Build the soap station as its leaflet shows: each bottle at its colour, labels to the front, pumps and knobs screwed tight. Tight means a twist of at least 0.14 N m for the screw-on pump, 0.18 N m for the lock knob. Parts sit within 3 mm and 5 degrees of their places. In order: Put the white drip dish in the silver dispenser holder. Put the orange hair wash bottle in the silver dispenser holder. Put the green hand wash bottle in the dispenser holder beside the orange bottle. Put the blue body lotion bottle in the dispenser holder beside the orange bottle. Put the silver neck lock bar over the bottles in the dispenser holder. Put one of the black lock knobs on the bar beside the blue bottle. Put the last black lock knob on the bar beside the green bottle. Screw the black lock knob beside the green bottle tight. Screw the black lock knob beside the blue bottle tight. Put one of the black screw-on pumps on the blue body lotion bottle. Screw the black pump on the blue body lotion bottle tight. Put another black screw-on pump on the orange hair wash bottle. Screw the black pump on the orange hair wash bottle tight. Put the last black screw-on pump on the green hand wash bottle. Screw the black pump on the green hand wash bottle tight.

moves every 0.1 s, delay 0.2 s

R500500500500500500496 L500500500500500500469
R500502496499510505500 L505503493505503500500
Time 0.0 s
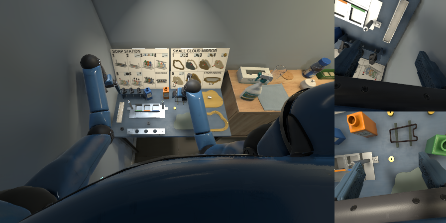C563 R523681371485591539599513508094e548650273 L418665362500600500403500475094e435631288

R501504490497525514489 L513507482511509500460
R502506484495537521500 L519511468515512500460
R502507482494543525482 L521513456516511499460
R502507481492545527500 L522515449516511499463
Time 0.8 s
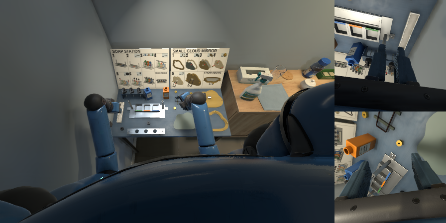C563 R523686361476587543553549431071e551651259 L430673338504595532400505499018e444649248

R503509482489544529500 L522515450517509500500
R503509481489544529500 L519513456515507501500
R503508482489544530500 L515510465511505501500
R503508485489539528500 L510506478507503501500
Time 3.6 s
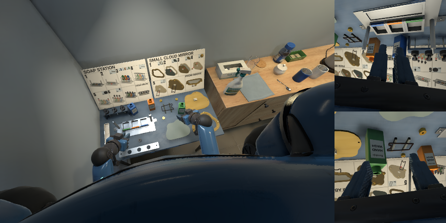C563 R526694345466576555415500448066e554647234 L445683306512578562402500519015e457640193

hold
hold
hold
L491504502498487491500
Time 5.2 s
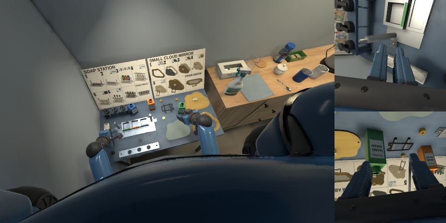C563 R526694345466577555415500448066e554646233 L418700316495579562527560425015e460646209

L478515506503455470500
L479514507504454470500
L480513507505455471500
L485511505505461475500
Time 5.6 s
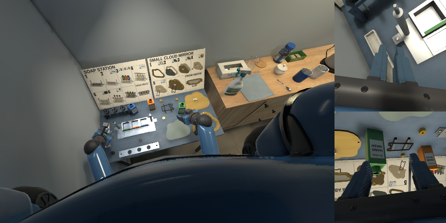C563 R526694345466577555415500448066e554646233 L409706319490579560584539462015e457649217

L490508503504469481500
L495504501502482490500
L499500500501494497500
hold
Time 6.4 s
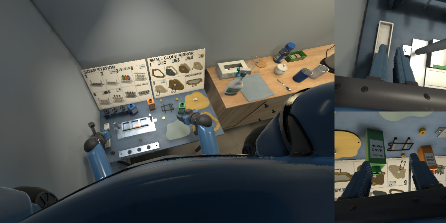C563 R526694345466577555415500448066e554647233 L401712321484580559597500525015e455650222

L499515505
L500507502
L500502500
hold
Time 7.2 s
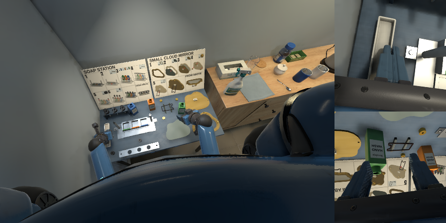C563 R526694345466577555415500448066e554646233 L401721324485580559597500525002e452650226

hold
hold
L500491500
L500481500
L502471500500501500500
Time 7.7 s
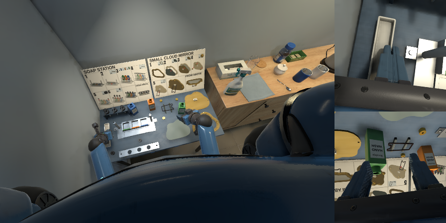C563 R526694345466577555415500448066e554646233 L401720324485580558597500525002e452650226

L505464500499502501500
L511455501498505504500
L518449503498509507500
L529452503497515509500
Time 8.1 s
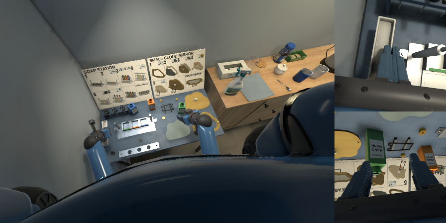C563 R526694345466577555415500448066e554646233 L403706324485580558597502523002e454650223

L539460504495521511500
L546472504495527510500
L548485503495532506500
L542497501495533498500
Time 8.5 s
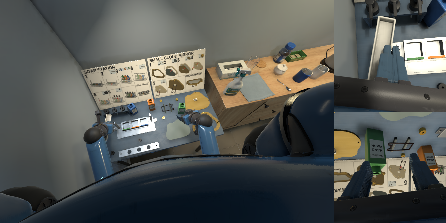C563 R526694345466577555415500448066e554646233 L414688325486581557599516502002e453649218

L535506499496532492500
L531516498496532488500
L531524496495531487500
L533531495494530489500
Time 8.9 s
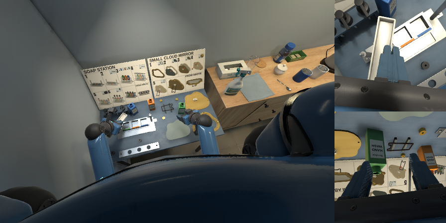C563 R526694345466577555415500448066e554646233 L434686325517584551586512450002e451650220

L534536494493530491500
L533539494493529493500
L528540495495528493500
L518534496499524493500
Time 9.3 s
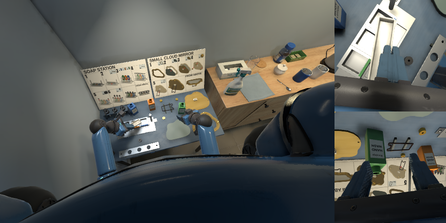C563 R526694345466577555415500448066e554646233 L449701323549583527555494417002e448651231

L509524498502517494500
L503513499501509497500
hold
hold
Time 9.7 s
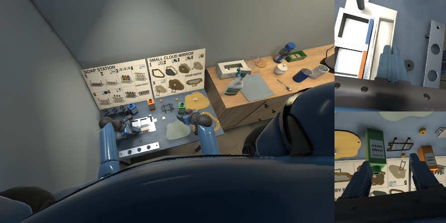C563 R526694345466577555415500448066e554646233 L456714322562578508526489404002e444650242

hold
L499503500501500500500
L499506500
L499506500
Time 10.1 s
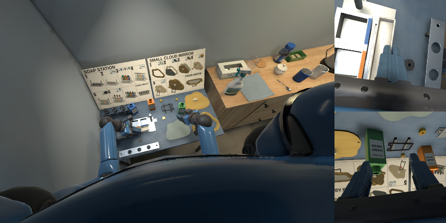C563 R526694345466577555415500448066e554646233 L456715322562578507524489404002e443650244

L499505501
L498503501
L497501501501499501500
L498503500505499503500
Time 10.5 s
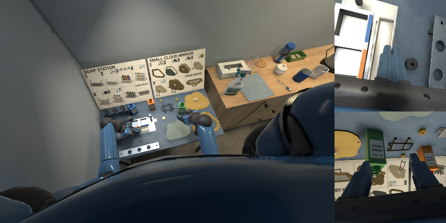C563 R526694345466577555415500448066e554646233 L456717322562578508524490404002e443650244

L500506499509500505500
L501505498507500503500
L501503499503500501500
hold
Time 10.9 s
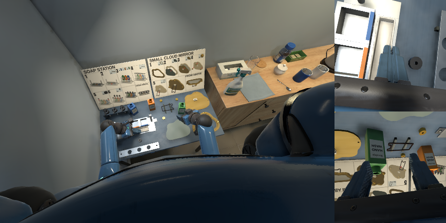C563 R526694345466577555415500448066e554646233 L455719322559580514525498403002e444650241

hold
L501501500500500500514
L501501500500500500510
hold
hold
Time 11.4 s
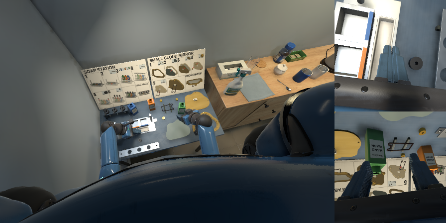C563 R526694345466577555415500448066e554646233 L455719322558580516525501403002e445650240

L500498500
L498489499
L497480499501501501504
L499479503508506506500
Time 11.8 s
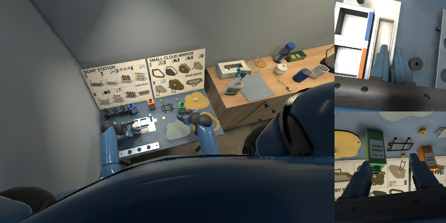C563 R526694345466577555415500448066e554646233 L455719322558580516525501403012e445650240

L502482509516511512515
L506479517523516516500
L510473525527519520513
L513471530527520522500
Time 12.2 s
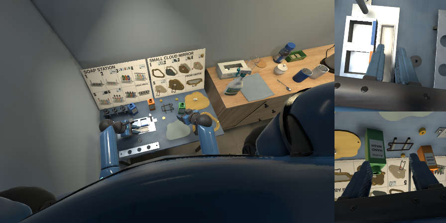C563 R526694345466577555415500448066e554646233 L455711324552583521516515402027e446651235

L515472532525520524513
L518476534522520526500
L520481535519519528510
L522485536516519530500
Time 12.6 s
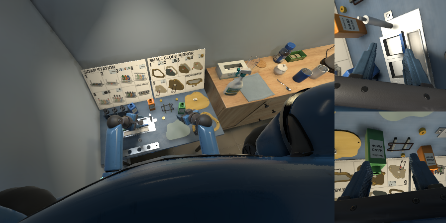C563 R526694345466577555415500448066e554646233 L460699336532585542476550417052e447651232

L522488535512519532503
L521488534508519534500
L517487531505518535500
L511490524503517534500
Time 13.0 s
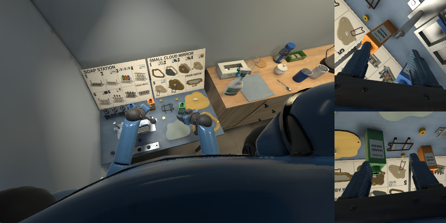C563 R526694345466577555415500448066e554646233 L469692352508583556431545444065e449650241

L505493515502515529500
L501496507502509517500
L500499501501503506500
L500500499
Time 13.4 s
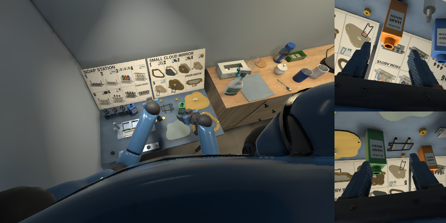C563 R526694345466577555415500448066e554646233 L475688363482577561406504467065e455648253

hold
L499502502500499499495
L497512509
L495523517500500500490
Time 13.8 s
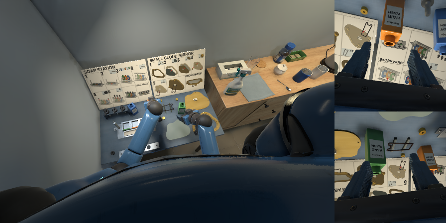C563 R526694345466577555415500448066e554646233 L475688363480575562405499470065e455648253

L494527519500501500500
L494525517
L496519513
L497512508
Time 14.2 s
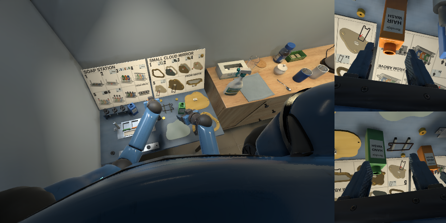C563 R526694345466577555415500448066e554646233 L473696369480576562405500470055e456647258

L499505503
L500501501
hold
L500500500500500500477
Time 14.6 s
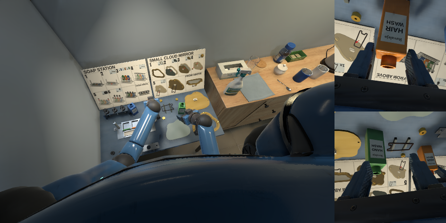C563 R526694345466577555415500448066e554646233 L472702373480576562405500470055e457645262

hold
hold
hold
hold
hold
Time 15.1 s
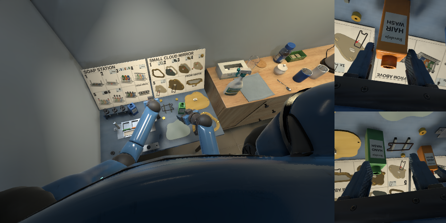C563 R526694345466577555415500448066e554646233 L472702373480576562405500470052e457645262

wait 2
L498493497
L494486493500500499500
L484483482500501499500
L474483471
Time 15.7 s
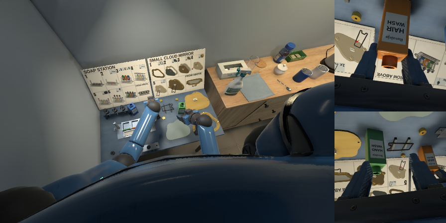C563 R526694345466577555415500448066e554646233 L471701373480576562405500470043e457646261

L467483461501502500500
L464484456501502500500
L463492453500502501500
L465500455
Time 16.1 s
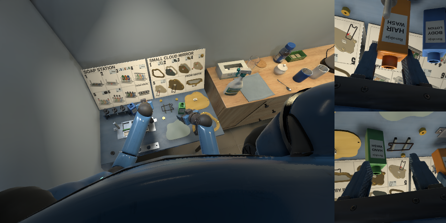C563 R526694345466577555415500448066e554646233 L461694361483576563404501472043e450650247

L472505465500501501500
L481507476
L490505489
L497502497
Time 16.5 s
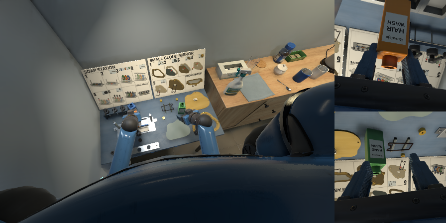C563 R526694345466577555415500448066e554646233 L447692343484576563403501475043e446650226

hold
hold
L500502500
L500505500
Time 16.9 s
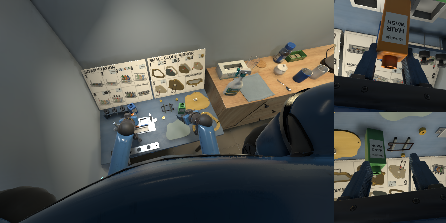C563 R526694345466577555415500448066e554646233 L444694339484576563403500475043e446650222

L500506500
L500506500499500500500
L500508500
L500509500
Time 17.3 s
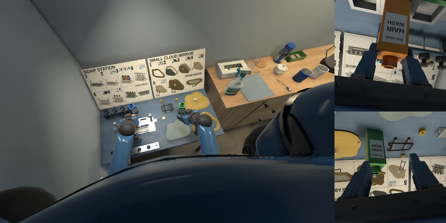C563 R526694345466577555415500448066e554646233 L444696340484576563403500475043e446650223

L500508500
L500507499
L500506499
L500503500
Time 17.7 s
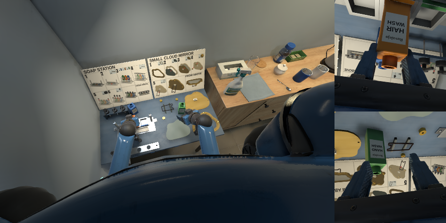C563 R526694345466577555415500448066e554646233 L444699340484576563403500475043e446650223

L500501500
hold
hold
L500501500500500500514
L500501500500500500507
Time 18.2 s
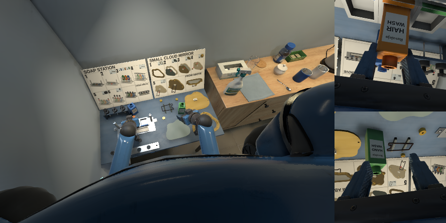C563 R526694345466577555415500448066e554646233 L444701340483576563403500475043e446650223

hold
hold
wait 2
R502498505499494499500 L501493498
R507496514497483497500 L501481495
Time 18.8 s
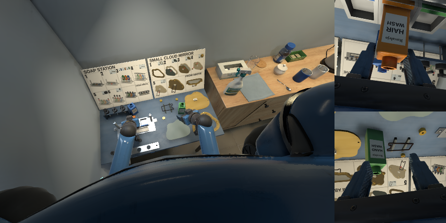C563 R526694345466577555415500448066e554646233 L444701339483576563403500475050e446650223

R510494523497473497500 L501475496500501500500
R512493529497466498500 L500477501501504500500
R513492531498462499500 L494476508501506499500
R514490530499461500500 L486468517502507498500
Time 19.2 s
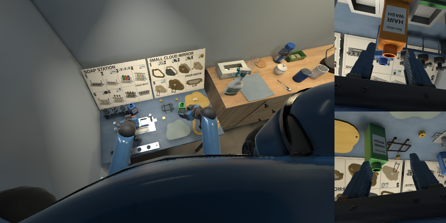C563 R529692351457579544430501429066e551649246 L445695338484576563403500476050e446650222

R512490523500463502500 L478463524502507498503
R507492512501468505500 L470464526501507499500
R503495505501478504500 L463467528501507500500
R501498501500490502500 L459471528501506501497
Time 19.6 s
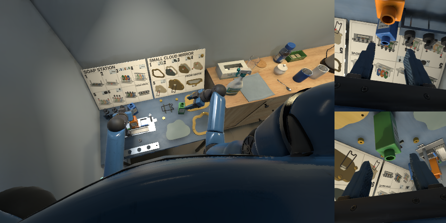C563 R533689362442580516473500404066e554649277 L440683343491575566401502484050e447650226

L458472527501506502500
L460471527501506502500
L465473525501506502500
L474477520501506501500
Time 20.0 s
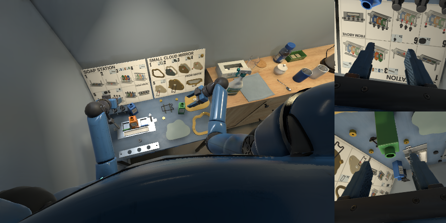C563 R535688364435576499500500400066e557647286 L422668357499574568400502496053e444650244

L485484513501504500500
L494493505
hold
hold
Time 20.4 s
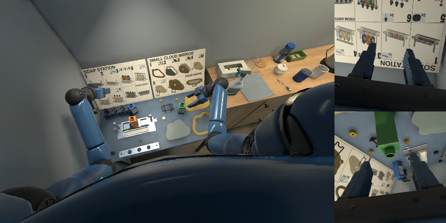C563 R535688364435576500500500400066e557647286 L410658365504573569400501505048e437647257

hold
hold
R490513500500500500495
R481525500500501499490
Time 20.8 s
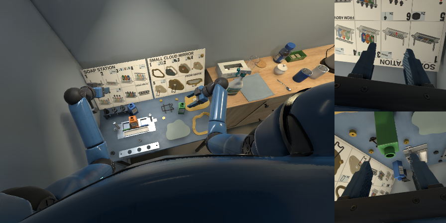C563 R535688364435576500500500400066e556647286 L409658366504572569400500505048e436647258

R479527500
R482524500
R486519500
R491512500
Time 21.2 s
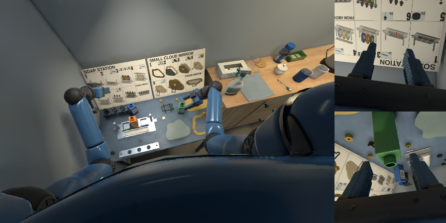C563 R529696364436577500499499400066e555647285 L409658366503572569400500505048e436647258

R496505500
hold
R500500500
R500500500501500500477
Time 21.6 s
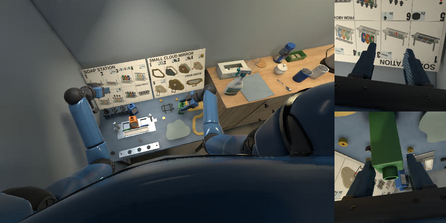C563 R524702364436577500499500400056e554647285 L409658366503572569400500505048e436647258

hold
hold
hold
hold
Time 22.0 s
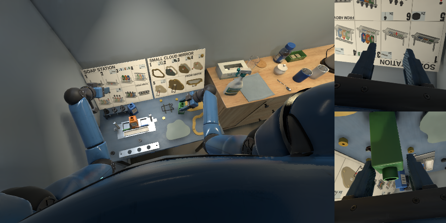C563 R524702364436577501499501400056e554647284 L409658366503572569400500505048e436647258

hold
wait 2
R498488499
R494476499
R482467497
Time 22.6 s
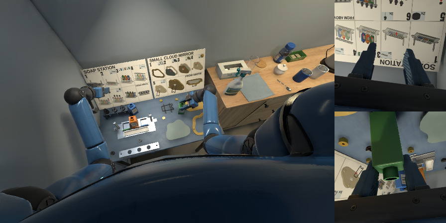C563 R524702364436577501499500400044e554647284 L409658366503572569400500505048e436647258

R469462493501499499500
R457461490
R449464488501498499500
R445469487
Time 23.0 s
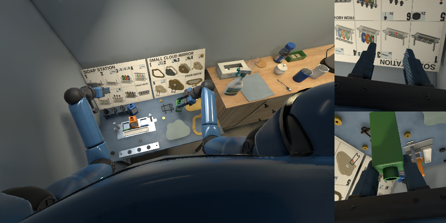C563 R516689362437578501499501400044e551648282 L409658366503572569400500505048e436647258

R444472487500498500500
R443475485500497501500
R441477484499496502500
R440480482498496503500
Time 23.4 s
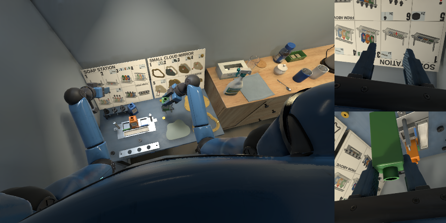C563 R493675357439579501502502400044e547648281 L409658366503572569400500504048e436647258

R439483481498495504500
R439488480497495506500
R439493478496494506500
R440500477496493506500
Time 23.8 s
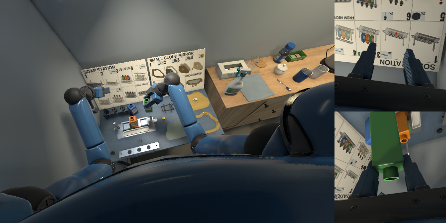C563 R466666349436577495508500400044e539647284 L409658366503572569400500504048e436647258

R442507477497493506500
R452519481499494503500
R464530485501495499500
R477543490504497496500
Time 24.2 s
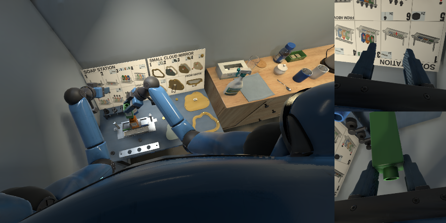C563 R440666338431571484518496402044e529644287 L409658366503572569400500504048e436647258

R487553494505498494500
R495549498504498495500
R500537500503499497500
R502521501
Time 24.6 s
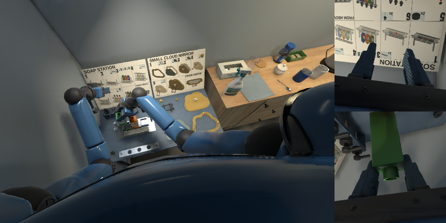C563 R428684333436575483524498403044e523642287 L409658366503572569400500504048e437647258

hold
hold
hold
R500503500
